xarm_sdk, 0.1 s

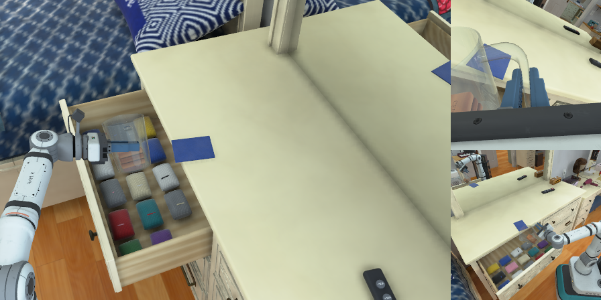R 526 -29 382, 55 -81 -17, -66 -56 50, 9. Camera -161 -495 1310, 63 19 -75, 36 -93 6
arm.set_servo_cartesian([526.4, -29.4, 382.4, 108.9, -57.8, 18.1])
arm.set_gripper_position(70)

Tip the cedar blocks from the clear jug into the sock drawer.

arm.set_servo_cartesian([529.8, -27.8, 375.8, 105.2, -53.6, 21.1])
arm.set_gripper_position(0)
